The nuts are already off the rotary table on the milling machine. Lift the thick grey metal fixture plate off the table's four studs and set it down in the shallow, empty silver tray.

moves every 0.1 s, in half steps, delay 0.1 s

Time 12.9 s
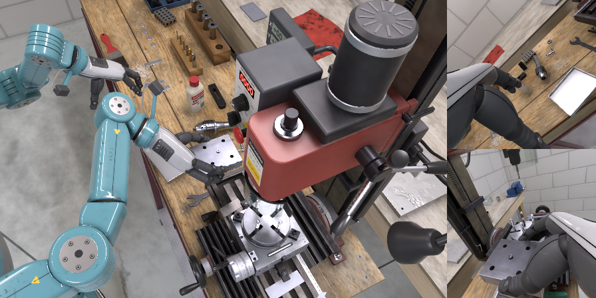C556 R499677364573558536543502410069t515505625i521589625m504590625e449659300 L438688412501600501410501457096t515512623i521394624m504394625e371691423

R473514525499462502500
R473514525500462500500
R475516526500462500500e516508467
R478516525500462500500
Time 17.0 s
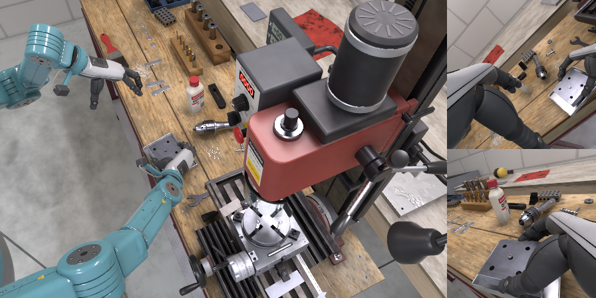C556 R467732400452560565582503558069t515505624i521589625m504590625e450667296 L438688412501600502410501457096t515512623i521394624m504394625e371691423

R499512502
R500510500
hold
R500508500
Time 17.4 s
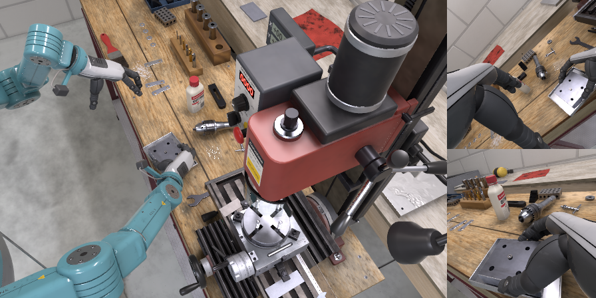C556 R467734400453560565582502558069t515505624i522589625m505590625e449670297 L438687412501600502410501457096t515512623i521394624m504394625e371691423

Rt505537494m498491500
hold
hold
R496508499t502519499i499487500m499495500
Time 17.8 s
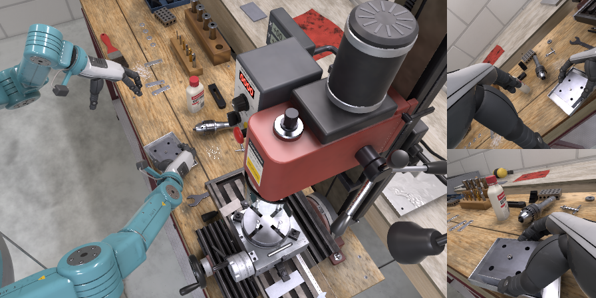C556 R467734401453560565582501557069t516505624i522589625m505590625e449670297 L438687412501600502410501457096t515512623i521394624m504394625e371691423

Rt499500500i500499500m500500499
R497508497t499499500i500501500m500501500
Rt500499500i500502500m500502500
Rt501500500i500502500m499503500
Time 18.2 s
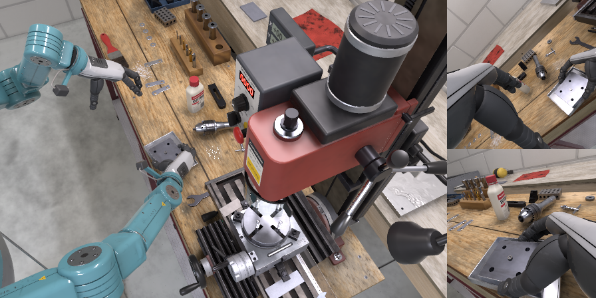C556 R467735401453560565582501557072t514502624i522589625m506590625e449671297 L438687412501600502410501457096t515512623i521394624m504394625e371691423

Rt501499500i500503500m499504500
Rt501496500i500504500m498506500
Rt500497500i500502500m498507500
Rt500499500m497507500
Rt500501500i499499500m497507500
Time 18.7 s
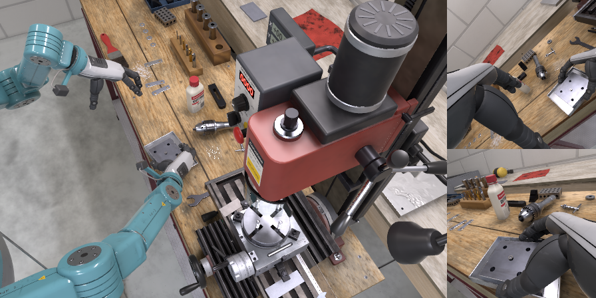C556 R467735401453559565582502558079t515499624i522594625m506592625e449670297 L438687412501600502410501457096t515512623i521394624m504394625e371691423

R501502498m496507500
R501494498t500501500
R503480497t500496500i500505500m497512499
R507464492i500506500m498512499
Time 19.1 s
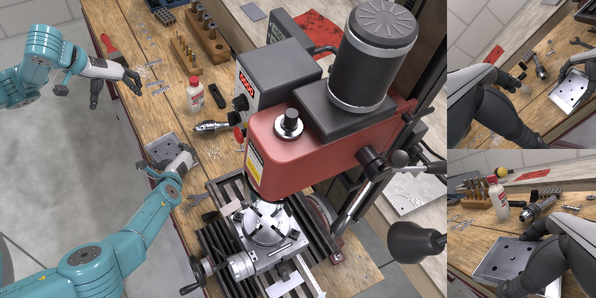C556 R467734401452559565582502558080t515500624i521593625m504596625e449670297 L438687412501600502410501457096t515512623i521394624m504394625e371691423

R507448483t500495500m499510499
R510434474t500492499i500505500m501504500
R513426466t500492499i500506499m502500501
R512422460i500505499m502498501
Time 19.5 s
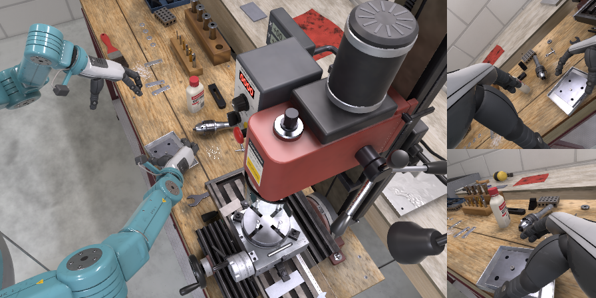C556 R468724398453560565582503557096t515493624i521601625m502608624e453661292 L438687412501600501410501457096t515512623i521394624m504394625e371691423

R513426458
R516432457
R514446462
R511462470
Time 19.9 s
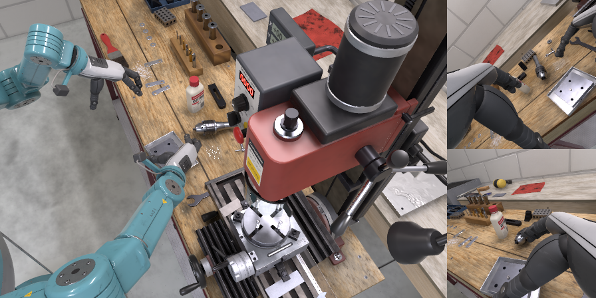C556 R472708389453560565582503557096t515488623i521605624m504606625e456646283 L438687412501600501410501457096t515512623i521394624m504394625e371691423

R508478481
R504490493
hold
hold
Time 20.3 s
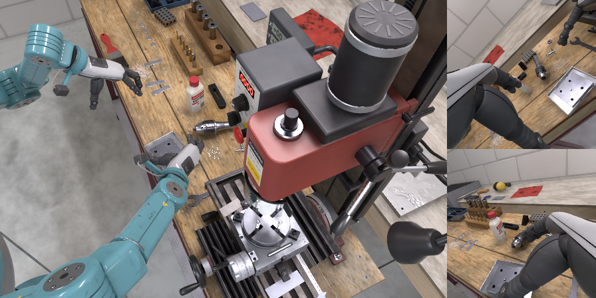C556 R473703385452560565582503557096t515487623i521606624m504606625e455640280 L438687412501600502410501457096t515512623i521394624m504394625e371691423

R500500500
hold
hold
hold
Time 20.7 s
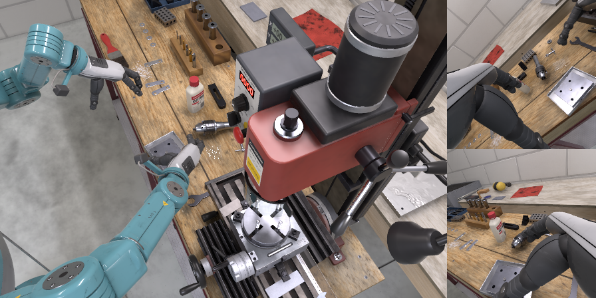C556 R473703385452559565582503558096t515487623i521606624m504606625e455639280 L438687412501600502410501457096t515512623i521394624m504394625e371691423

hold
hold
hold
hold
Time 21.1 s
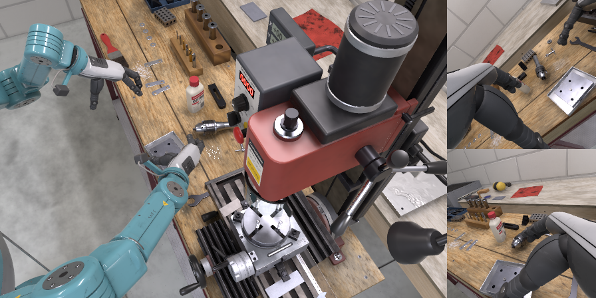C556 R473703385452560565582503558096t515487623i521606624m504606625e455639280 L438687412501600502410501457096t515512623i521394624m504394625e371691423

done
